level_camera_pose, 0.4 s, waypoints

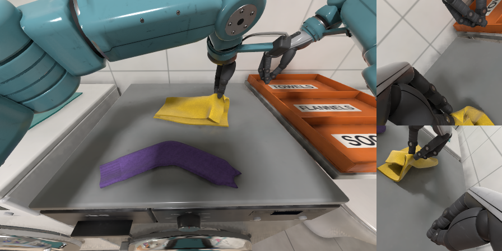R 275 158 430, 0 100 0, -95 0 31, 0, tips 13 49 122, 21 49 125, 4 50 125. L 97 165 358, 2 100 9, -19 9 -98, 1, tips 15 -31 124, 21 -46 124, 4 -47 126. Base. Head 0 40. Camera 257, 0 64 76, 100 0 0
R569540358500600500405500531000t500500500i500500500m500500500 L524541340502600509481509402001t500500500i500500500m500500500 B500500500 E500500

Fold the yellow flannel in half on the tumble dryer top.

Rt505515493i499488495m501494497 L524541338502600508481509402000t504464484i497520488m501512493 E501500
